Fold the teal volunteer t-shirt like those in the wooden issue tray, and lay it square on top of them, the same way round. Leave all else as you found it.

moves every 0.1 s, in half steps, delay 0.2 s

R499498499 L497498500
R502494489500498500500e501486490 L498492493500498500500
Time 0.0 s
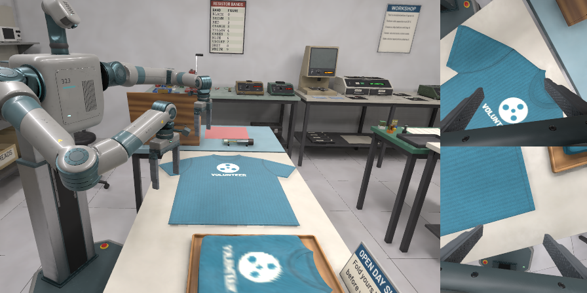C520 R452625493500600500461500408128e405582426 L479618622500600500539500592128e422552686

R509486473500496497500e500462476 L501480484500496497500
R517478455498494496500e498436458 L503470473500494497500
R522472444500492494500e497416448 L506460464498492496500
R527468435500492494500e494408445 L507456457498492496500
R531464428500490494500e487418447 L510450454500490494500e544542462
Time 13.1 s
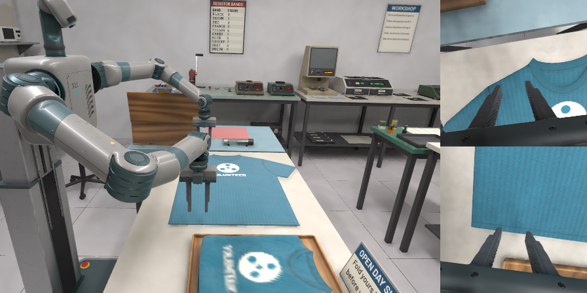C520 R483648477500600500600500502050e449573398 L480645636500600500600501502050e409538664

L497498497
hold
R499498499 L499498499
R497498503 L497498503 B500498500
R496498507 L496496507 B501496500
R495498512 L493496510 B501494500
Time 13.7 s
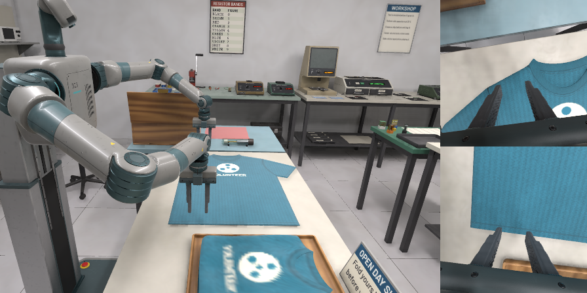C520 R483648477500600500600500502050e449574399 L480646637500600500600500502050e409539664

R495498514 L495496514 B502493500
R492498520 L494496519 B502491500
R492498526 L492498526 B502489500
R491500530 L493498529 B502488500
R490498532 L490496532 B503487500
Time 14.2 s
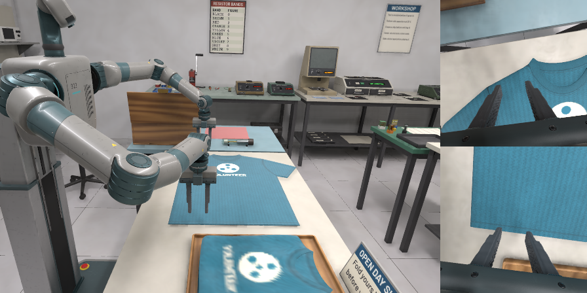C520 R483648476500600500600500502050e451574397 L480646636500600500600500502050e408539662

R491498533 L490496534 B503486500
R491498536e515500533 L490496537 B503485500
R490498537 L490496537 B503484500
R489498539 L489496539 B503484500
R487498540 L489498539 B503485500
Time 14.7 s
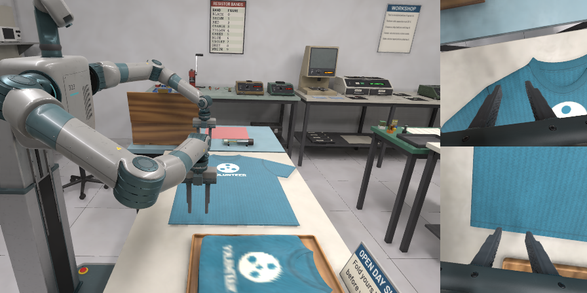C520 R483648476500600500600500502050e455575395 L480646636500600500600500502050e406540656

R489498539 L489498539 B503485499
R490498540 L490498540 B503485499
R491500536 L490498537 B502486500
R490500534 L491496533 B502487500
R490498532 L490498532 B502488500
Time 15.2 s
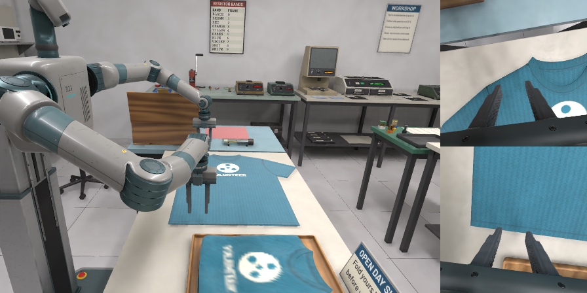C520 R483648475500600500600500502050e459576394 L480646636500600500600500502050e405540649

R491498527 L491496527 B502489500
R494498524 L492498523 B502490500
R494498519 L494496519 B502492500
R495498514 L495496517e503496500 B501494500
R495498512 B501496500
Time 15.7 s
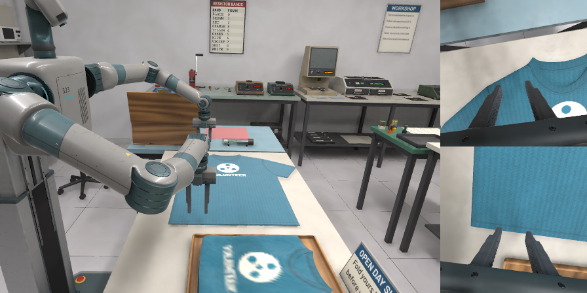C520 R483648476500600500600500502050e462577393 L480646636500600500600500502050e403541644

L496498507
R497498503
hold
hold
hold
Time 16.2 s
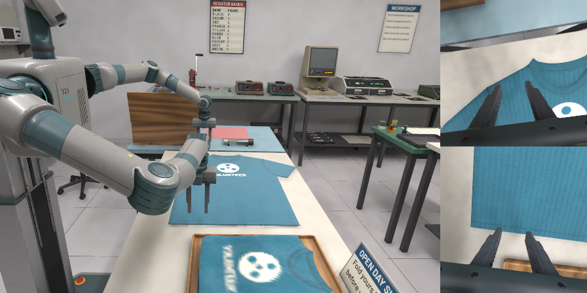C520 R483648476500600500600500501050e463578393 L480646637500600500600500502050e403540642

R497500497 L497498497
R499512499 L497512497
R499524499 L497530497
R499534499 L499542499
R498538496 L499546499
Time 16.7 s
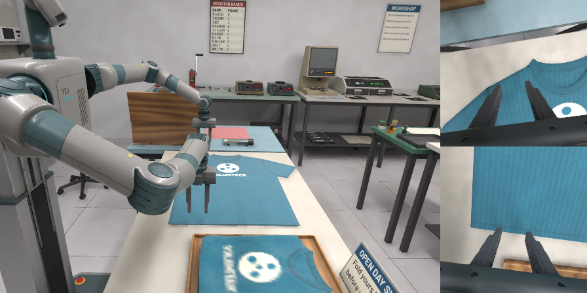C520 R483649476500600500600500501050e463578393 L480647637500600500600500502050e403540642

R498540496 L499546499
R498538496 L497544497
R499526499 L497530497
L497514497501500499500
R499504499
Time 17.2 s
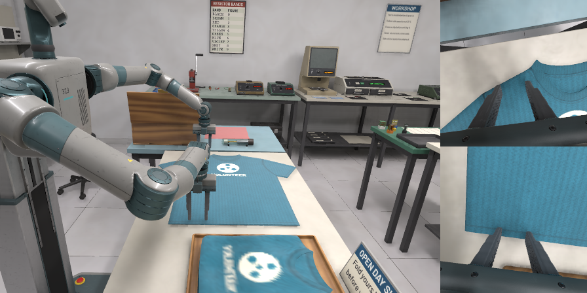C520 R483657476500600500600500502050e461583394 L480657637500600500600500502050e407545640

hold
hold
hold
R499502499 L499500499
R499506499 L499504499
R499508499 L498508496
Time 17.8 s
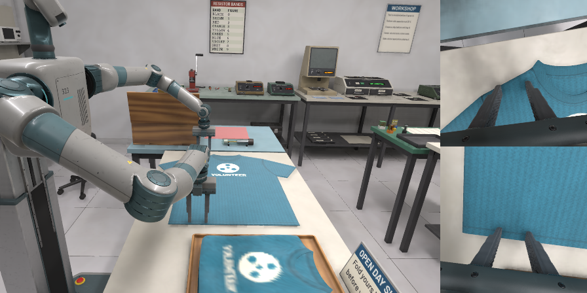C520 R483659476500600500600500502050e461583394 L480659636500600500600500502050e407545640

R497510497 L498508496
hold
hold
hold
R499504499 L499502499
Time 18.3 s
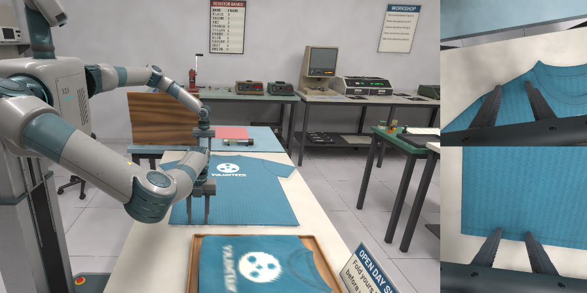C520 R483660476500600500600500502050e460584394 L480660636500600500600500502050e408546640

R499506499 L499504499
hold
hold
R499504499500500500494 L499502499500500500494
R499504499500500500490 L499502499500500500490
hold
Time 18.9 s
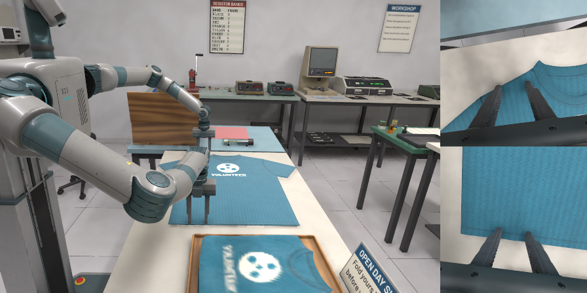C520 R483660476500600500600500502050e460584394 L480660636500600500600500502050e408546640

R497502497 L497500497
hold
R497504497500500500494 L497500497501500501494
hold
hold
L497502500500500500500
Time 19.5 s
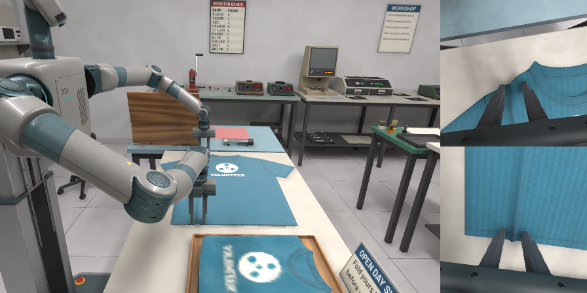C520 R483660476500600500600500502034e460584394 L480660636500600500600500502034e408546640

R497502497500500500495 L499502499500500500495
hold
hold
R499504499500500500495 L496500499500500500495
hold
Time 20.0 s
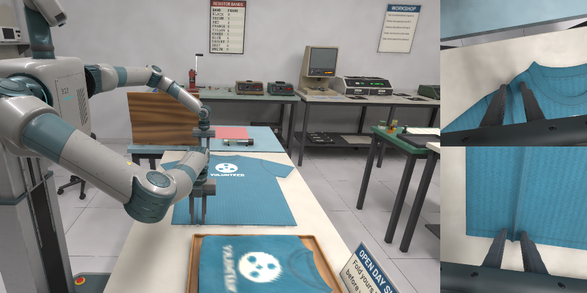C520 R483660476500600500600500502029e460584394 L480660636500600500600500502029e408546640

hold
hold
R497502497500500500495 L499502499501500501495
hold
hold
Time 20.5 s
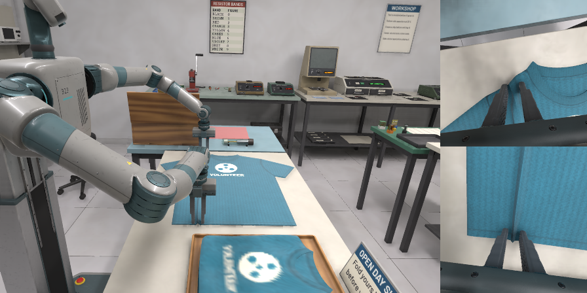C520 R483660476500600500600500502024e460584395 L480660636501600500600500502024e408546640

L497500500500500500500
R499504499500500500495 L497500500500500500495
hold
hold
R497504497500500500495 L497502500500500500495
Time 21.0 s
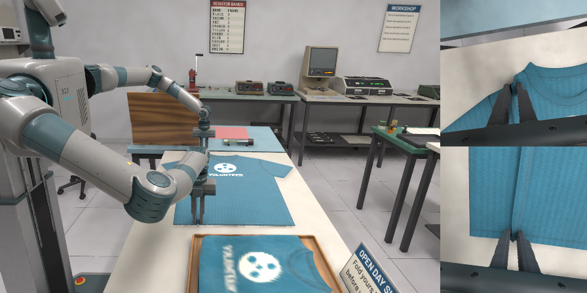C520 R483660476500600500600500502015e460584395 L480660636500600500600500502014e408546640

hold
hold
hold
R497504497500500500497 L496502499501500501497
hold
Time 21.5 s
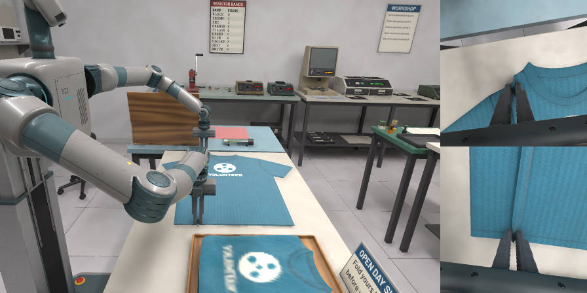C520 R483660476500600500600500502010e460584395 L480660636500600500600500502009e408546640

L496502499500500500503
hold
L497502500500500500495
hold
hold
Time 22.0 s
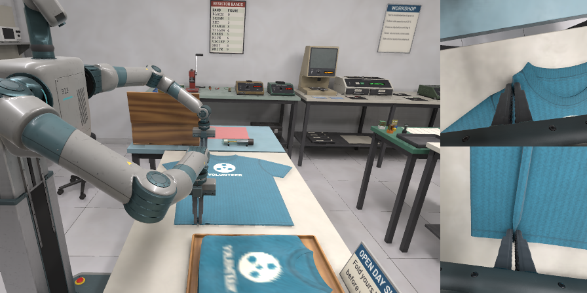C520 R483660476500600500600500502006e460584395 L480660636500600500600500502005e408546640

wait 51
R504492498 L504490498501500499500
R513480498500500497500 L511480500501500496500e507492498
R521466498500500494500 L520466499501500493500e503484500
R524456498501500493500 L525454499501500493500
R528448496501500490500 L528446499500500492500
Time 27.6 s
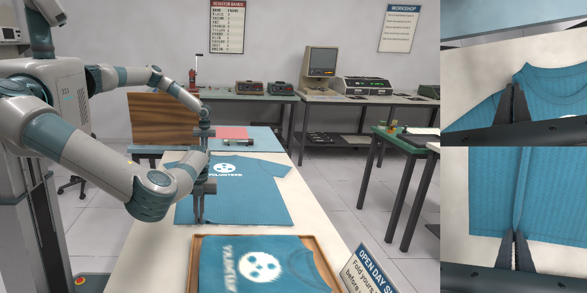C520 R484659476501600500600499502006e461583395 L481659636501600500600499501004e408546640

R532442497501500490500 L533440500501500490500
R538440497500500489500 L535438500501500490500
R538438497500500489500 L538436500500500489500
R538438497500500489500 L537436499500500489500
R535438497501500490500 L535436500500500489500
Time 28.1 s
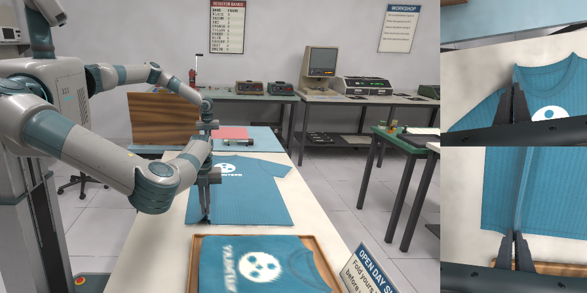C520 R491648476508600500600492502006e463577394 L488648636508600500600492501004e407542641

R532440497501500490495 L534440499501500490500
R530446497501500490500 L531446499501500490500
R527454498500500492500 L528452499501500490500
R524462498 L521460501
R513474498498500496500 L511472500e510490495
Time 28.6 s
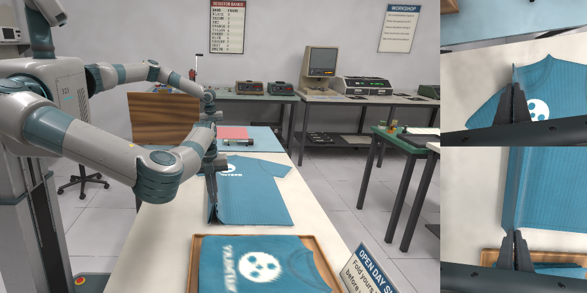C520 R499635476516599501599484502004e466569393 L496635637515599500599485501004e405538641

R507484498500500497500 L506484500500500497500e506492497
hold
hold
hold
hold
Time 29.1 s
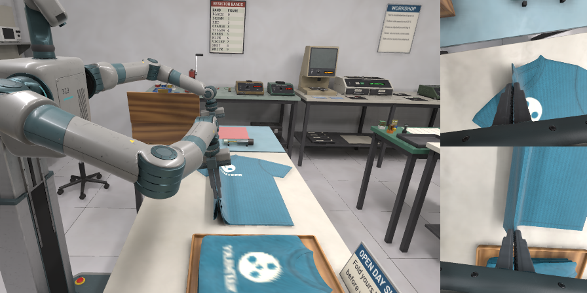C520 R501632476517599500599483502004e466567394 L498632637517598500598483501004e405537641

hold
hold
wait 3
R507490498500500497500 L507488498500500497500
R517480497500500494500 L518478498501500496500
R528468499500500492500e509476508 L530468497501500493500
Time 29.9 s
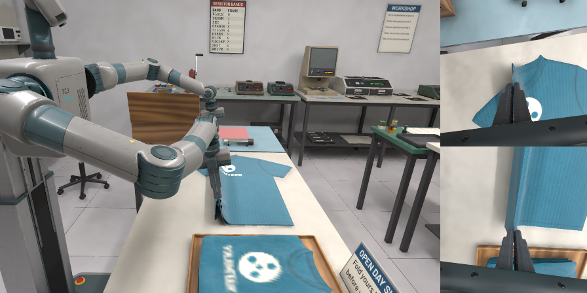C520 R501632476517599500599483502004e466568394 L498632637517598500598483501004e405537641

R534464499500500492500e509472505 L535460497501500490500
R540458498501500490500 L540456498501500490500
R545452498501500490500 L544452500501500487500
R551448498501500487500 L548448498501500487500
R554444498499500486500 L554444498501500487500
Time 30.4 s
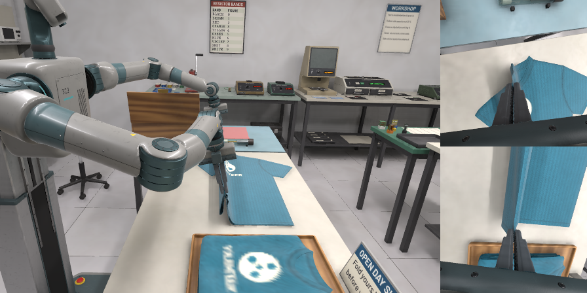C520 R508626476522598500597478502004e468563394 L505626637523597500597477501004e407536641

R557442498499500486500 L557440498501500487500
R558440499501500484500 L558440499501500484500e533482485
R558440499501500484500 L558438499501500484500
R558440499501500484500 L558438499501500484500
R557438498501500484500 L558438499501500484500
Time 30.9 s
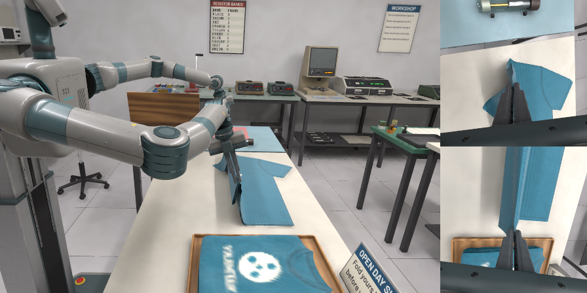C520 R521614476532595501595468502004e470556396 L518613637532595500595468501004e412532638

R557442498499500486500 L557440498501500484500
R554444498499500486500 L554442498502500486500
R551446498499500486500 L551444498501500487500
R547450497501500487500 L545448498501498487500
R541454497501500487500 L542452498500498489500
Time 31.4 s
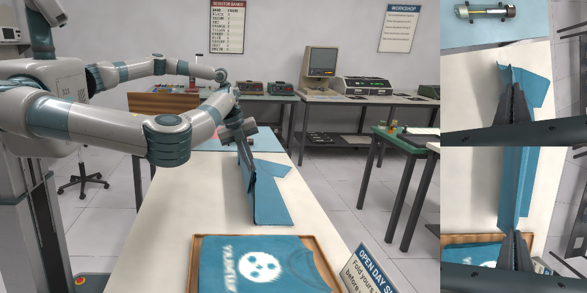C520 R532603477540592501592460502004e471550398 L529603637540591501591460501004e416530636

R535460497 L535458497501500490500
R530466500500500492500e503476511 L530464497501500490500
R520476499e503480511 L518476498
Re502490507
L501492499
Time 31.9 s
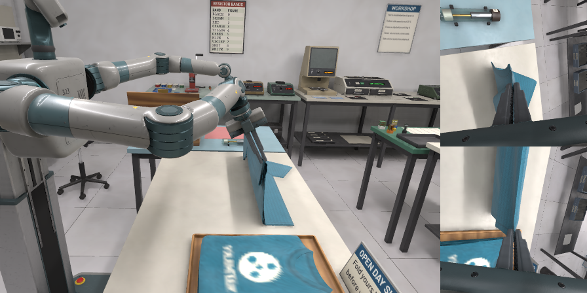C520 R541594477546589501589454502004e472544400 L537594637547588501588453501004e420528633

R498496496 L499496499500500500500
hold
hold
L497496497
hold
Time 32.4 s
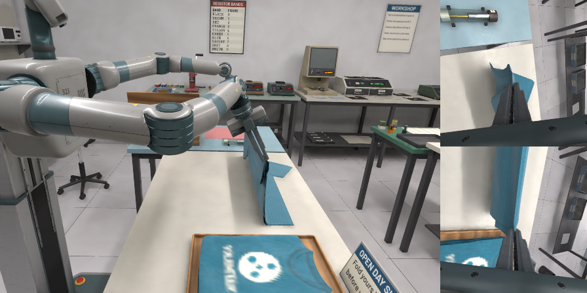C520 R541594477547589501588453502004e472544400 L538594638547588501588453501004e420528633

hold
L496494496
R496498496
L497494497
hold
hold
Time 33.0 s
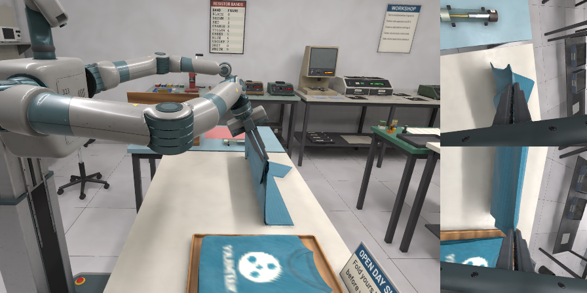C520 R541594476547588501588453502004e472544400 L538594637547588501588453501004e420528633

hold
hold
hold
hold
hold
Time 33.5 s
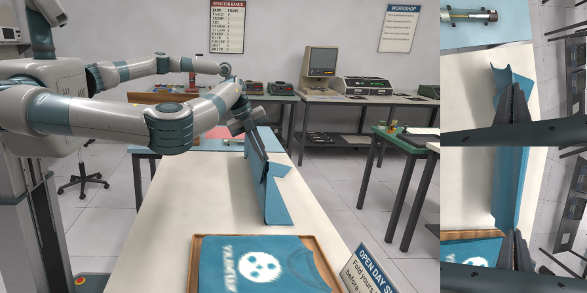C520 R541594476547589501588453502004e472544400 L538594637547588501588453501004e420528633

hold
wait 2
R479508497501500499500 L477508498
R459518497 L457518496500500497500
R443528496500500497500 L442526498e452508529
R436530498500500497500 L436528498500500497500
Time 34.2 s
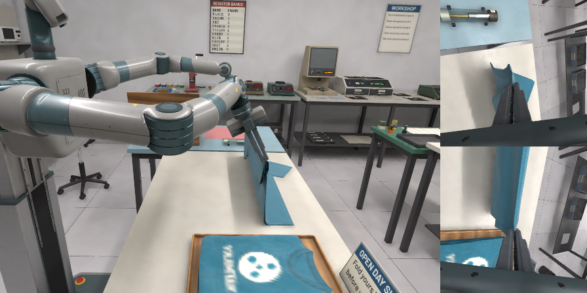C520 R540594476547588501588453502004e472544399 L537594637547588501588453501004e420528633

R438532497500500497500 L436530498500500497500
R439534495500500497500 L438534497
R438536497 L439534495500500497500
R438538497500500497500 L438536497
R438542497 L435542497
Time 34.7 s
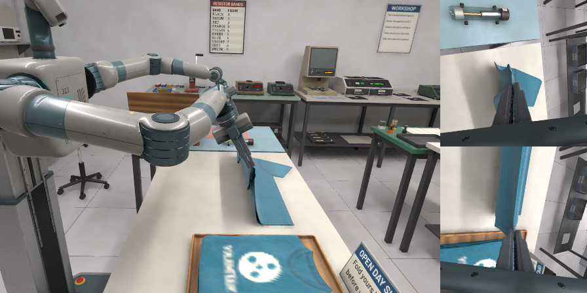C520 R529601476548587501587451502003e470549394 L525601637549587501587451502004e408531640

R438546497 L435544497500500497500
R438548497500500497500 L438546497
R438550497 L438546497500500497500
R438550497 L438548497
R438548497500502497500 L438548497500500497500
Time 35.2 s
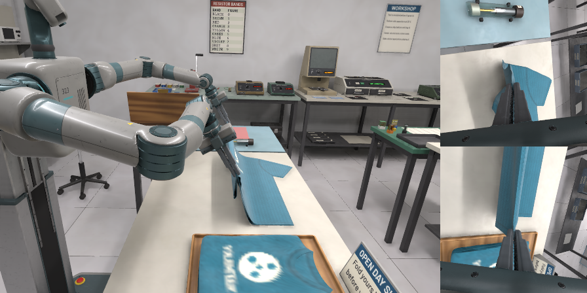C520 R516610476550587501587450502003e468556391 L513610637550587502587450501004e395535645

R439548498 L438548497
R440546497 L442546498500500497500
R457532496 L457530499
R476516497 L474516498
hold
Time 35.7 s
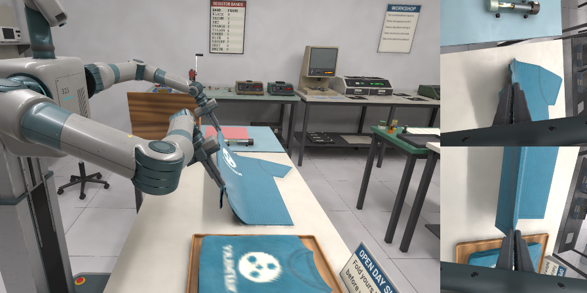C520 R504621476551586501586449501003e466564390 L501620637551586502586449501004e384539648

hold
hold
hold
hold
hold
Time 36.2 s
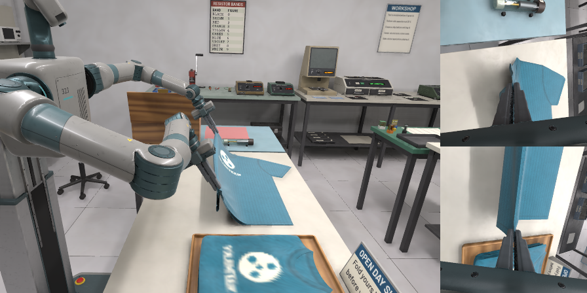C520 R501623476551586501586449501003e466566390 L498623637551586501586449501004e382540648

R499498499 L499496499
L500496500
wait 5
R481518496500500497500 L480516498500500497500
R465538497 L465536497
R450554498 L450554498
